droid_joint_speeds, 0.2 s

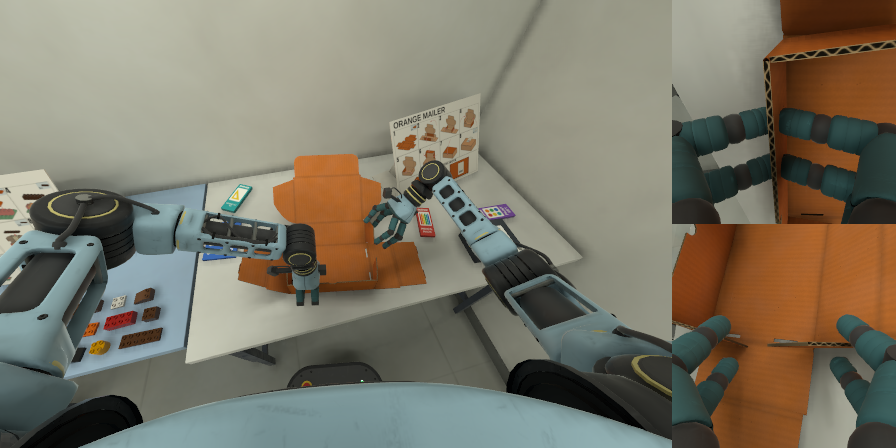R joints 40 26 -31 62 82 -97 11, 497 -155 92, -26 65 -72, 97 15 -21, 76, tips 19 -46 131, 19 46 131, -19 46 131, -19 -46 131. L joints 81 24 -115 106 75 -65 -95, 356 50 38, -4 -1 -100, 100 -4 -4, 0, tips 19 2 105, 19 -10 106, -19 -10 105, -19 3 105. Torso joints 760. Base. Head -4 54. Camera 125 -6 651, 59 -4 -81, -7 -100 0

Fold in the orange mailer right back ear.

[0.03, -0.15, -0.07, -0.42, -0.09, 0.16, -0.31, 0.31, 0.000, 0.000, 0.000, 0.000, 0.000, 0.000, 0.000, 0.000, 0.000, 0.000, 0.000, 0.000, 0.00, 0.00, 0.00, 0.00, 0.00, 0.00, 0.01, 1.00, 0.000, 0.000, 0.000, 0.000, 0.000, 0.000, 0.000, 0.000, 0.000, 0.000, 0.000, 0.000, 0.000, 0.000, 0.000, 0.00, 0.00, 0.00]
